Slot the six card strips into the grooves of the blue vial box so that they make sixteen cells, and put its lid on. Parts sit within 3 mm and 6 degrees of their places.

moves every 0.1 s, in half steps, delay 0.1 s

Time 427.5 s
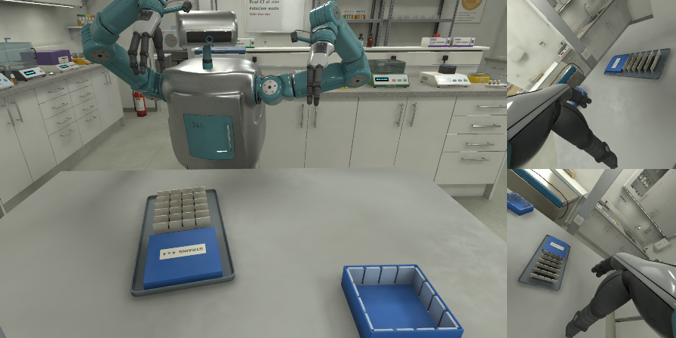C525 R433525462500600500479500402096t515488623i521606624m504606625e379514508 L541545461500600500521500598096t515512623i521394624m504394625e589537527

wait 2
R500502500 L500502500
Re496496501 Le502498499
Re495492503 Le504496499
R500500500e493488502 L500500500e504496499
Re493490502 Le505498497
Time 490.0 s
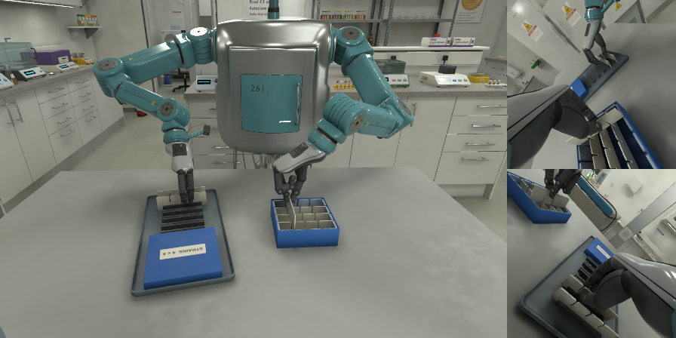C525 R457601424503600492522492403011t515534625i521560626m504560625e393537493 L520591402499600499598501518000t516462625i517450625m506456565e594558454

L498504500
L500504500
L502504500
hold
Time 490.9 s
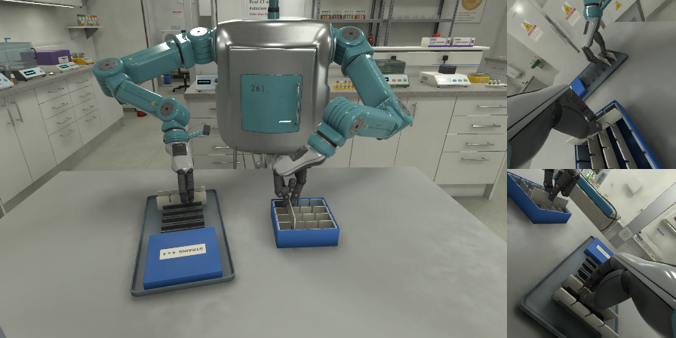C525 R457601424503600492522492403007t515536625i521558626m504559626e393537493 L520594402499600499598502518000t516462625i517450625m506456565e594559454

Rt500506499i500494499m500494499 L498534500
Rt500503499i500497499m500499499 L498528500
Rt501506498i500496498m500499499 L500520502
Rt501508497i499496498
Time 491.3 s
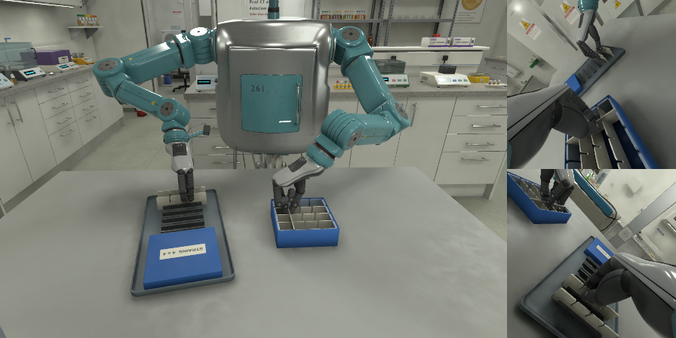C525 R457601424503600492522492403000t515539625i521553626m504554625e393537493 L520600403499600499598502518000t516462625i517450625m506456565e593561456

Rm500498499 L500504500
hold
R500500500i500495498
R500494500 Lt501494498i500501499
R500468500 Lt500498499i500501500
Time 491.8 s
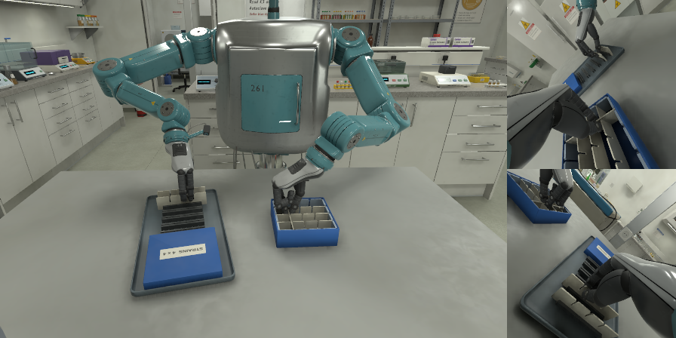C525 R457601424503600492522492403000t515540624i521553625m504554625e393537493 L520601403499600499598502518000t516462625i517450625m506456565e593562456

R500442500500500498500e490468501 Lt500501500i500499500
R506428499499504488500 Lt500501500i500498501
R512432497499508476500 Lt500502500i500498501
R515450494498510466500 L502498498t500502500i499496501
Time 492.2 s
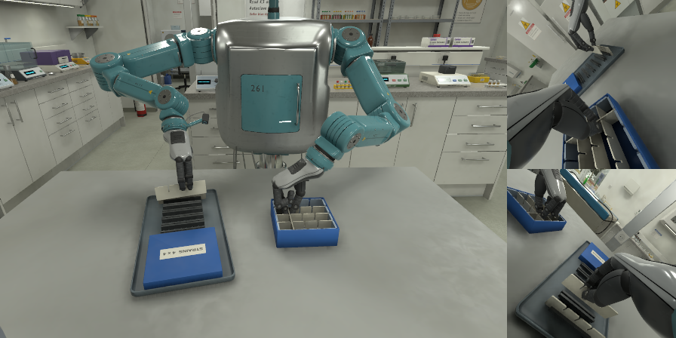C525 R458591424506599491521490403000t515541624i521553625m504554625e391532493 L520601403499600499598502518000t515464625i517450625m506456565e593562456

R518468496496510462500 L502492498500500502500t501505500i499492501m500500501
R518480496496510462500 L500470500504498504500t500506500i498489501m500501505
R518484496498510462500 L500448500509494505500t500503500i499493500m500500506
R515486494498512462500 L498446500516488512500t499499499m500500505
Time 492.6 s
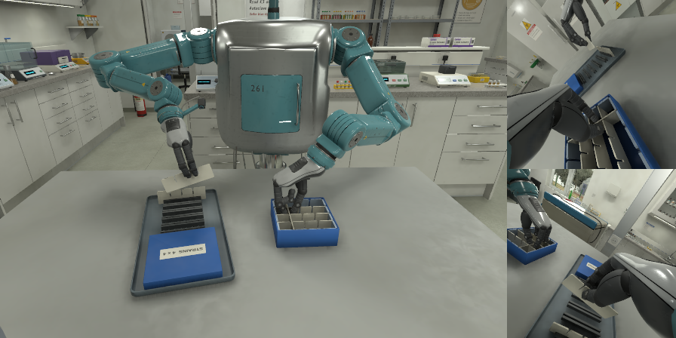C525 R462582423530595488510484402000t515541624i521553625m504554625e389531498 L520598403497600500598503518004t516468625i516443626m506456567e593561456

R517486494496512462500 L494458501522484520500i500500499m500501503
R520486496496512462500 L492470501527482521500m500500502
R520486496498510462500 L490478501527480521500t500499500m500500502
R520486496498510462500 L490482501527480521500
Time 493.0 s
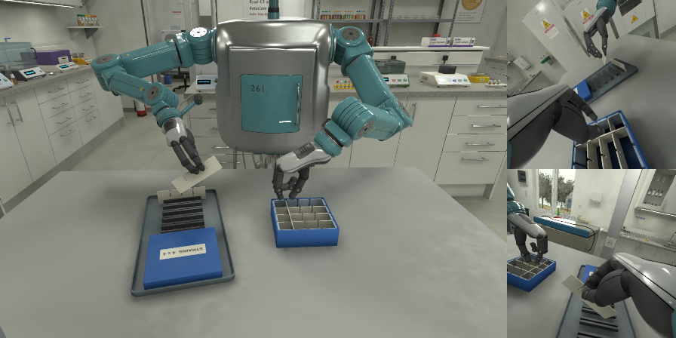C525 R467579421553583482497481402000t515541624i521553625m504554625e388535502 L518589403485598514595510529004t515468624i516440626m506457573e593560455

R518486496496512464500 L492484501527480521500m500500501
R520486496496512464500 L494484501529482523500
R520486496496510462500 L494482501527482523500
R520488496498510462500e512544517 L492484501527480521500
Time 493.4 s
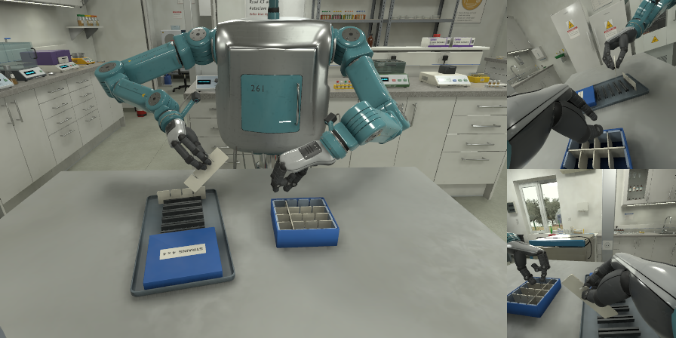C525 R472575420572565475484481403000t515541624i521553625m504554625e389541505 L516585404467590529587517545004t515467624i516440626m506456574e593562456

R520488496498512462500e518550516 L492484503527480521500
R522486496496512462500 L492484503527482521500
R522488496496512462500 L492486503527482521500
R522488496498512462500 L492486503527480521500
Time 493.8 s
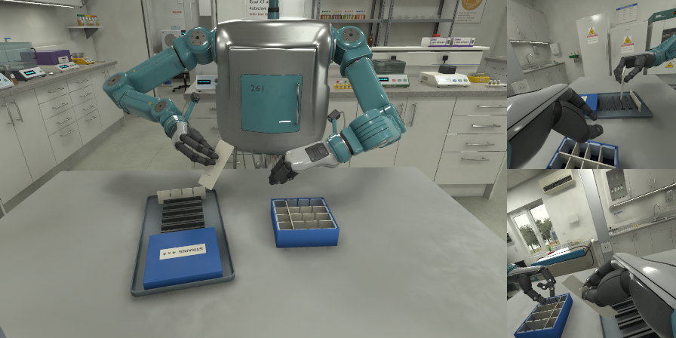C525 R477571419585543468472485405000t515541624i521553625m504554625e392551508 L513580405449577540577520560004t515467624i516440626m506456574e593565459

R522488496498512462500 L493486505527480523500
R524486495496512462500 L493486505527480523500
R524486495496510462500 L493484505527482521500
R522488496496510466500 L493484505527482521500
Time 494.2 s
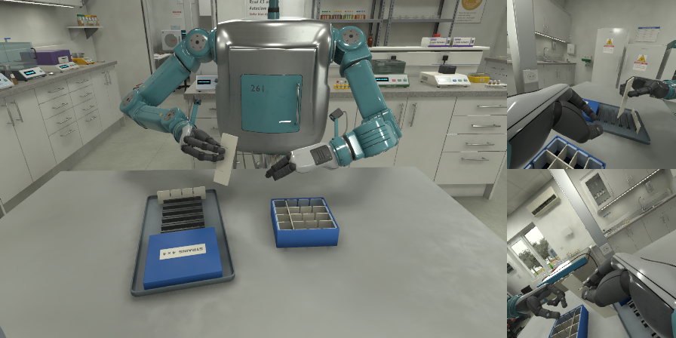C525 R481568418590518460461493408000t515541624i521553625m504554625e402567514 L511577406432559545564518575004t515467624i516440626m506456574e593570463

R517492494497510474500 L491486505527480521500
R510496497498506484500 L489488507527480523500e503522528
L487486508527480523500e501522528
R500500500 L483486508527482521500
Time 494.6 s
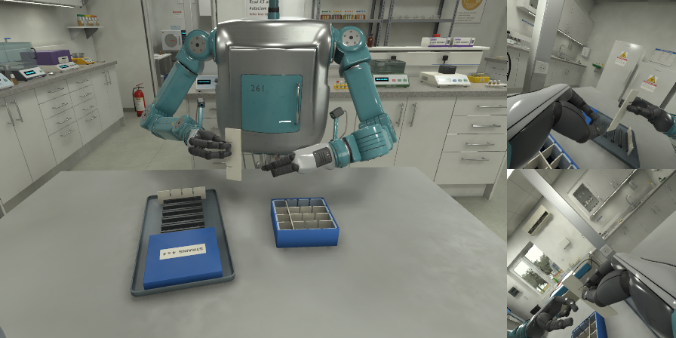C525 R485565416589500455455499411000t515541624i521553625m504554625e414578518 L509573407418538544551511585004t515467624i516440626m506456574e593574469

Rt501506499i499496499m500497499 L481486508527482521500
L477486511527480521500
L473486513527480521500
L471488513524484519500
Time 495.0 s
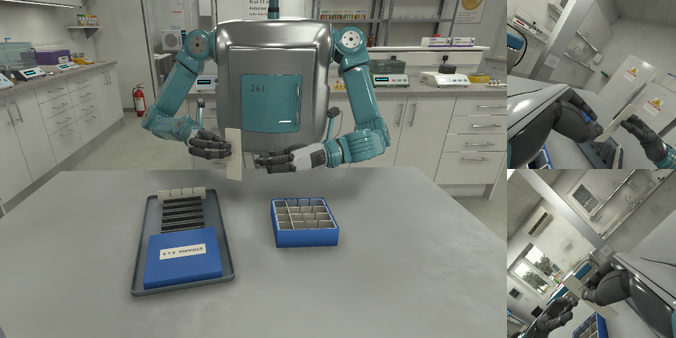C525 R485565416589499455455499411000t515540625i521554626m504554625e414578518 L504569408409517537537500593004t515467624i516440626m506456574e592579475

L473492511520486518500
L483496508511492511500
hold
hold
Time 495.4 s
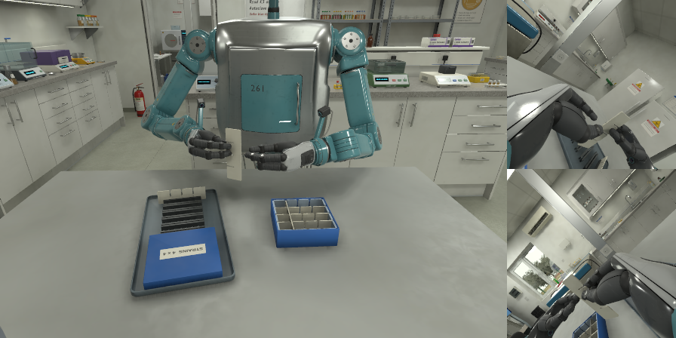C525 R485565416589499455455499411000t515540625i521554626m504554625e414578518 L499566410404501529529491595004t515467624i516440626m506456574e589583480

L500500500
L496500500
L482500504500502500500
L469498510502506502500
L469498510
